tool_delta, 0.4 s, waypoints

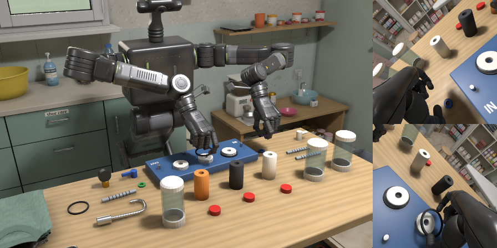R 39 512 989, 0 100 0, 62 0 -79, 32, tips 15 15 111, 16 78 111, 6 45 63, -10 43 56, -22 42 51. L 249 516 1094, -1 100 0, -34 0 94, 21, tips 17 -22 107, 17 -72 108, 6 -44 74, -10 -40 66, -21 -39 60. Camera 576, -1 39 92, 100 3 0

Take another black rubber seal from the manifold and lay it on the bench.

R364452470500500511485t502504500i500496499m500500500r500500500l500500501 L501500500500500500499t500500500i500500500m500500500r500500499l500500500
